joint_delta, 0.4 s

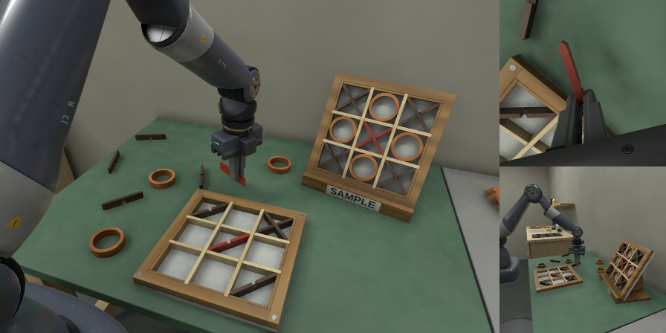R joints 12 49 77 2 53 -73, 559 -99 70, 0 2 -100, 87 -49 -1, 6. Torso joints 525. Base. Camera -3 -308 506, 78 25 -57, 32 -95 2

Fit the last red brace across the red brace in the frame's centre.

R572410681532404479494 B500500500
